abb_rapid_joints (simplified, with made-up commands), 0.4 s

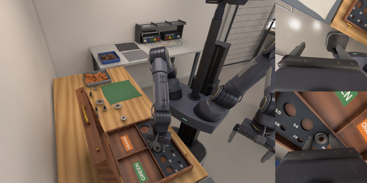R joints -34 60 -1 77 -20 56 16, 484 80 32, 0 0 -100, 50 -87 0, 53. L joints 20 -1 0 101 -20 74 -16, 346 397 224, 0 0 -100, 0 -100 0, 110. Torso joints 485. Base. Camera 917 352 772, -57 -56 -60, -71 70 2
T_ROB_R: MoveAbsJ [-33.7,59.7,-0.6,77.2,-19.7,55.7,16.4], v10, fine, tool0;
T_ROB_R: g_MoveTo 52.9;
T_ROB_L: MoveAbsJ [20.0,-0.9,0.0,100.7,-19.6,74.1,-15.6], v10, fine, tool0;
T_ROB_L: g_MoveTo 110.0;
Set_torso [484.6];
Set_base [0.0,0.0,0.0];

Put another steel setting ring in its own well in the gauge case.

T_ROB_R: MoveAbsJ [-34.3,54.8,0.0,76.7,-18.9,61.2,15.4], v150, fine, tool0;
Set_base [0.1,0.1,0.0];
